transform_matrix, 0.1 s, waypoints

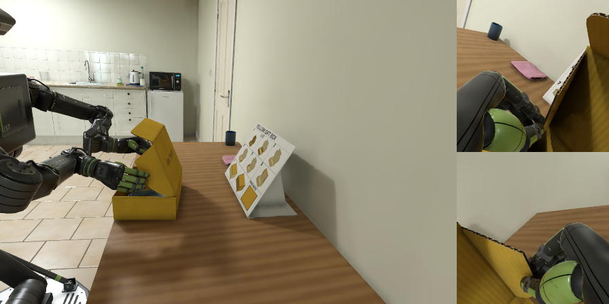R 509 -149 168, 89 29 -36, 36 -92 15, 0, tips 16 41 124, 20 54 126, 4 55 124, -13 61 121, -28 51 109. L 517 132 159, 85 -36 -38, -44 -88 -15, 0, tips 15 -43 123, 21 -52 126, 4 -50 125, -12 -52 121, -27 -53 109. Base. Camera 593 -999 511, 21 93 -29, 98 -20 5
right matrix: 0.284 0.361 0.888 0.509 0.266 -0.920 0.289 -0.149 0.921 0.154 -0.357 0.168; gripper: 0.000; thumb: 0.016 0.041 0.124; index: 0.020 0.054 0.126; middle: 0.004 0.055 0.124; ring: -0.013 0.061 0.121; little: -0.028 0.051 0.109
left matrix: 0.283 -0.442 0.851 0.517 -0.301 -0.884 -0.359 0.132 0.911 -0.155 -0.383 0.159; gripper: 0.000; thumb: 0.015 -0.043 0.123; index: 0.021 -0.052 0.126; middle: 0.004 -0.050 0.125; ring: -0.012 -0.052 0.121; little: -0.027 -0.053 0.109
base: 0.000 0.000 0.000

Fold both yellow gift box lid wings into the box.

right matrix: 0.297 0.373 0.879 0.509 0.275 -0.915 0.296 -0.148 0.914 0.154 -0.374 0.165; thumb: 0.014 0.049 0.121; index: 0.020 0.041 0.121; middle: 0.004 0.053 0.124
left matrix: 0.295 -0.443 0.847 0.518 -0.302 -0.884 -0.357 0.132 0.906 -0.151 -0.395 0.161; thumb: 0.016 -0.045 0.122; index: 0.021 -0.049 0.124; middle: 0.004 -0.051 0.124; ring: -0.012 -0.054 0.121; little: -0.028 -0.051 0.110
base: 0.000 -0.001 0.000
